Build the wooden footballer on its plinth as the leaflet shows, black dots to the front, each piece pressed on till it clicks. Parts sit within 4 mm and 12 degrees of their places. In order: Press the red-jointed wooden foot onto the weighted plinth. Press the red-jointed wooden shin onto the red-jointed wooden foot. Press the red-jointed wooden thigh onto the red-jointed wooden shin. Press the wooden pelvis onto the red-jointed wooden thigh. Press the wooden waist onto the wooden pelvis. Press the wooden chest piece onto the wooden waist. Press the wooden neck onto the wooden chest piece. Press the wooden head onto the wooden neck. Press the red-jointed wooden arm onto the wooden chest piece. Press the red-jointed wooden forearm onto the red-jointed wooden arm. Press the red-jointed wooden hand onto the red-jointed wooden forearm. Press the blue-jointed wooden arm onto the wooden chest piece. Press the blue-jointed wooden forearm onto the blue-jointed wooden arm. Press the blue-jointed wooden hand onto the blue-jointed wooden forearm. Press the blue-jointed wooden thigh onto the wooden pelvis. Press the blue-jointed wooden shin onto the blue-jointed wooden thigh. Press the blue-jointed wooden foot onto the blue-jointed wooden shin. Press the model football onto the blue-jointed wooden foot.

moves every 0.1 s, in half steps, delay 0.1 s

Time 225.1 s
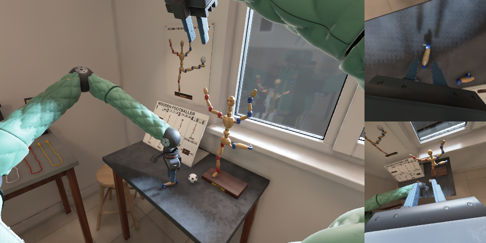C522 R510493384530578556577515438032e559514264 L489647422502600503463497593033e384538464

L501534497
L499518498
L497506499
hold
hold
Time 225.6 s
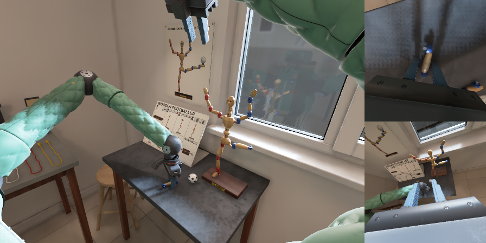C522 R510493385530578556577515438032e559514264 L490655422500600503462497593033e387541464

L499498498500500500467
hold
hold
hold
hold
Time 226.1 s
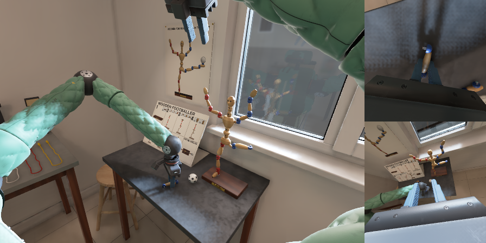C522 R510493385530578556577515438032e559514264 L490655422500600503462497593016e387541464

hold
L500494500
L500486500
L502474499501498497500
L507466496499494494500
L518460491498490489500e495490499
L531458489497484483500
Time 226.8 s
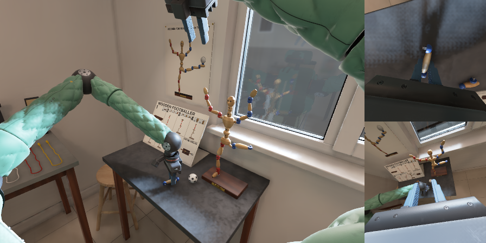C522 R510493385530578556577515438032e559514264 L491651422502600503461498592016e385540464

L542460484496480477500
L551462484495476473500
L555462483496474470500e508498498
L558460484496474470500e510494497
L559458486494474471500e514498496
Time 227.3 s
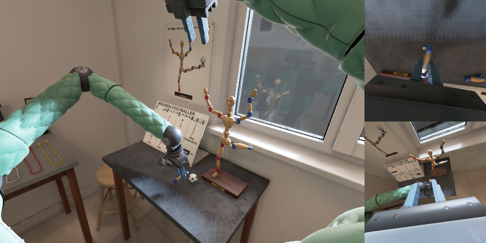C522 R510493385530578556577515438032e559514264 L505640417526597502443514581016e384537463

L560458487494474471500
L560458487496474470500
L558460488496476470500
L560458487496474470500
L559458490494474471500
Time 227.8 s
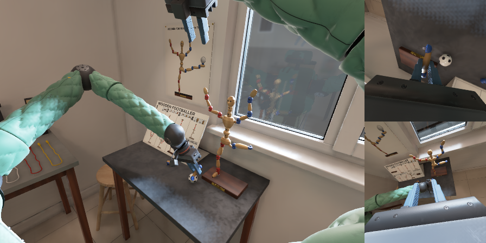C522 R510493385530578556577515438032e559514264 L520631414548588505432533566016e387535462

L558456491494474471500e529516499
L557456489496474470500e533524501
L555456490496474470500e534532503
L551458492496474470500
L552458494496474470500
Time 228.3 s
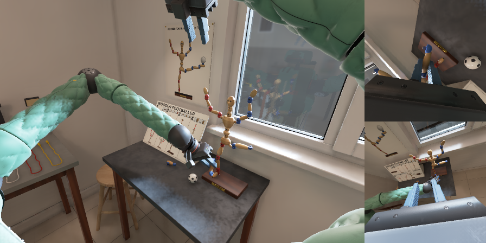C522 R510493384530578556577515438032e559514264 L538619411568571516430556544016e394538461

L552458494495474468500
L550458493495474468500
L546458496496474470500
L545456497496474470500
L545456497496474470500
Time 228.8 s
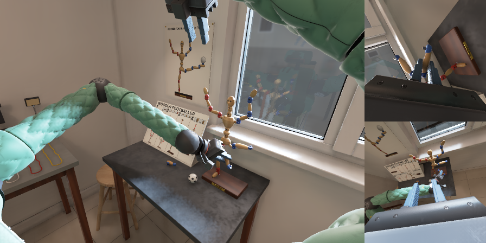C522 R510493384530578556577515438032e559514264 L553608409580552531441577525016e404549461

L544458499494474471500e556534485
L546458498496472470500
L543458498496474470500
L540460497497474472500
L537460499497474472500
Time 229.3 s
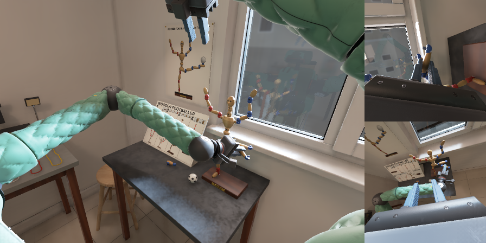C522 R510493384529578556577515438032e559514264 L566597408581532549460591508016e418557457

L536462497496474470500
L534464498494474471500
L533468497494474471500e563524465
L528476500496476474500e557524466
L524486502498480478500
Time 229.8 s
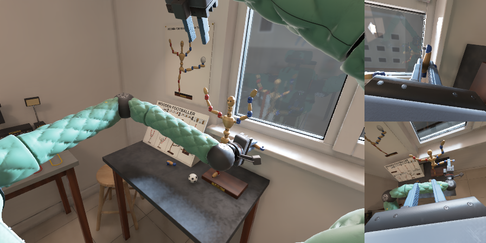C522 R510493384529578556577515438032e558513264 L576589408574516565482598496016e434563449

L517498506497486483500
L511504507498492489500
L506506506500496496500
L500506504
L498502501
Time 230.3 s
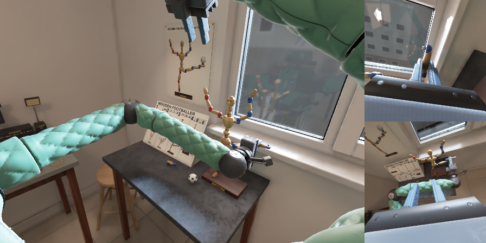C522 R510493385529578556577515438032e558513264 L582589410568508573496600493016e441568444

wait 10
L496496500
hold
hold
hold
L502498503502500496500
